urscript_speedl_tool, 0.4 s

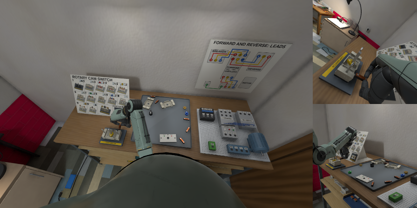R -244 785 426, -1 100 1, -98 -1 20, 0, tips 22 43 128, 24 69 130, 8 53 78, -13 50 69. Base. Camera 833, 0 79 61, 100 0 0

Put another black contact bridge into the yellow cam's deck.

speedl(in_tool([0.047, 0.027, 0.012, 0.00, 0.01, 0.00]), a=5)
rq_move(255)
set_thumb([0.000, 0.000, 0.000])
set_index([0.003, -0.003, 0.001])
set_middle([0.000, 0.002, -0.002])
set_ring([0.000, 0.002, -0.001])
set_base([0.000, 0.000, 0.000])
